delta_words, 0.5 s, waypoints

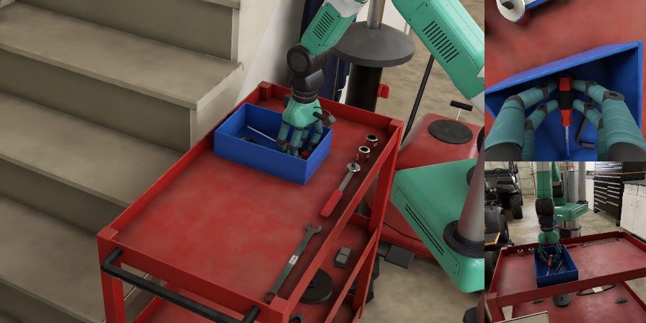R 174 906 1324, 0 100 0, -69 0 -72, 22, tips 18 -20 146, 18 19 146, -18 19 146, -18 -19 146. Camera 1713, 3 58 81, 100 -4 0

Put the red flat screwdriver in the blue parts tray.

R right 1 down 6 tipaway 0 close 15t500510496i500485495m500483494r500516494
